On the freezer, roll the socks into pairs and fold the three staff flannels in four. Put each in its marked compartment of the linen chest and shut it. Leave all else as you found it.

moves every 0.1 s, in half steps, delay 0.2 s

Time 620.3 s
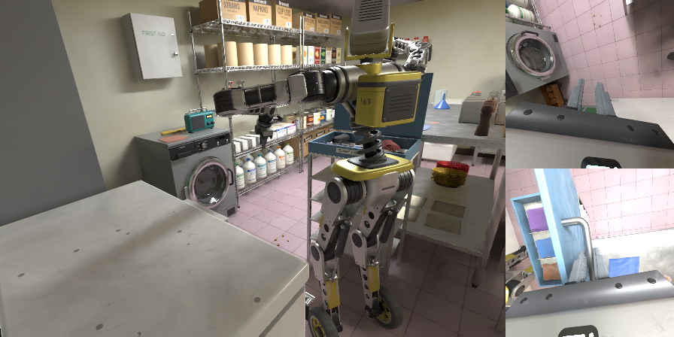C520 R690521648479597514561502579014e696486571 L505582562487591540527542414022e474518480

hold
R501500502
R496498495
R486496486
R473494470
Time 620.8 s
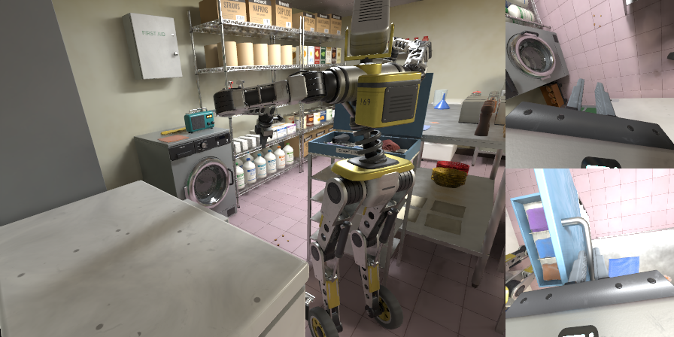C520 R690521648479597514561502579014e695484571 L505582562487591540527542414022e474519480

R461494458
R457496453
R458500455
R458504455
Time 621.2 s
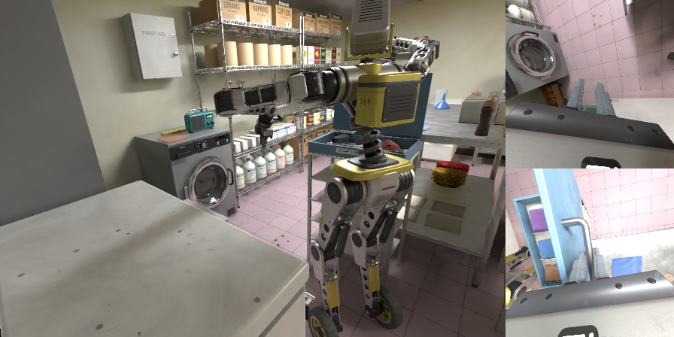C520 R686519643479597516562501578014e702484565 L506582562487591540527542413022e474519480

R459506458497498499500
R467506466
R478506477
hold
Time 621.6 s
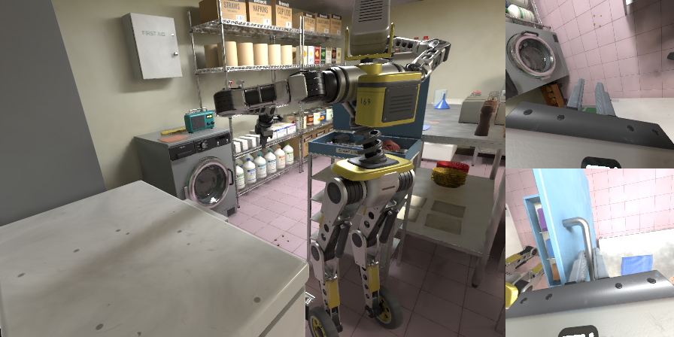C520 R677519634480597516562500578014e708486559 L506582562487591540527542413022e474519480

R494504496
hold
hold
hold
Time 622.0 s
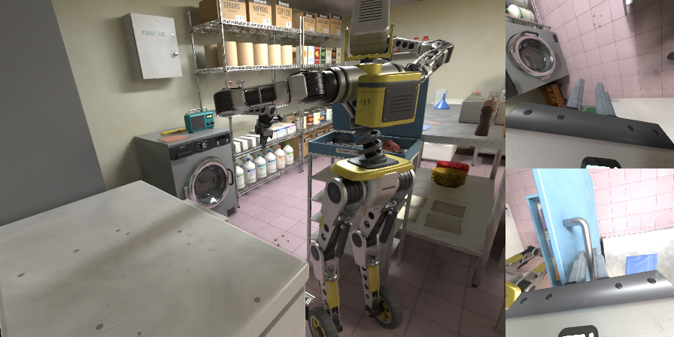C520 R674520631480597516562500578014e709487558 L506582562487591540527542413022e474519480

R491504493
R482506483
R472510473
R463512463
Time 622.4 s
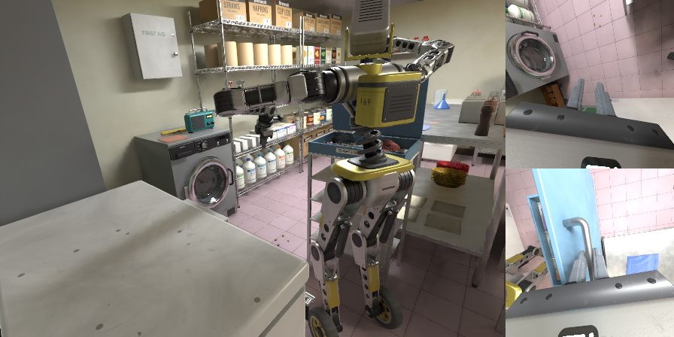C520 R673520630480597515562501578014e710487557 L506582562487591540527542413022e474519480

R460516460
R460518460498496501500
R460520460
R460522460498498501500
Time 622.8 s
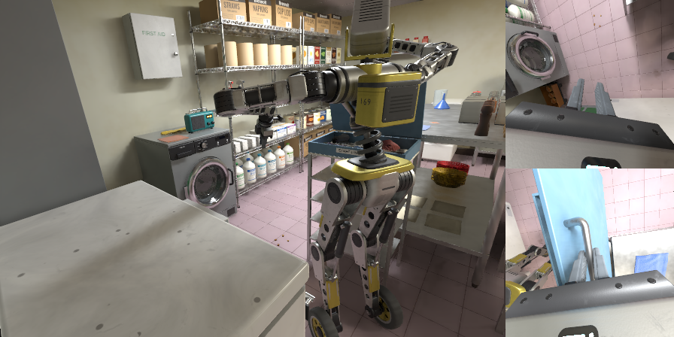C520 R666522622480597516562500578014e712490555 L506582562487591540527542413022e474519480

R461524462
R462526464
R462528464
R462530464
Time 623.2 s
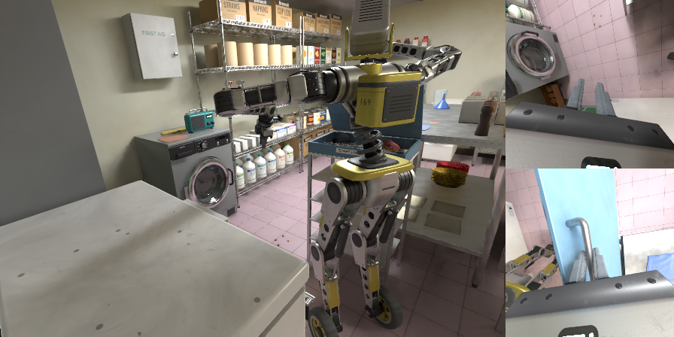C520 R658527614480597516563500578013e715494553 L506582562487591540527542414022e474519480

R464532465
R465534467
R466536469498498501500
R466538469
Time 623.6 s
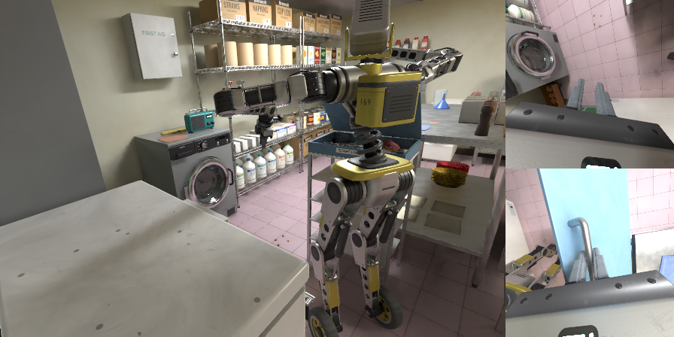C520 R651533606480597516563500578013e716496552 L506582562487591540527542414022e474519480

R466540470
R469540472
R470542473499498498500
R470544473
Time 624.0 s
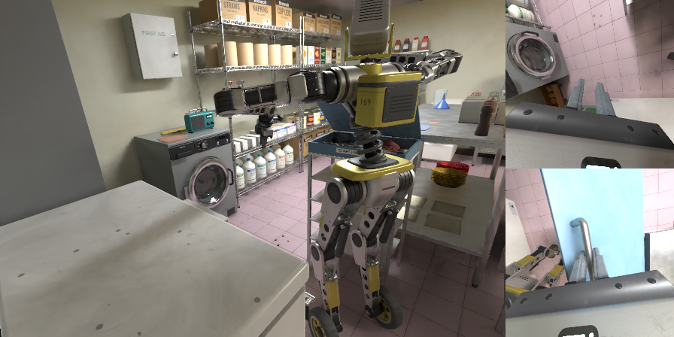C520 R644541598480597516563500577013e716498552 L506582562487591540527542414022e474519480

R471546475
R473546476
R474548478
R474550478
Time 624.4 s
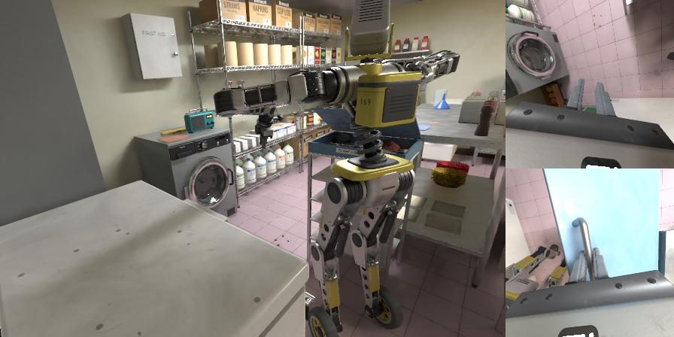C520 R639550592480597517564499577013e715498554 L506582562487591540527542414022e474519480

R477550481
R478550483
R479552485500498500500
R481554484
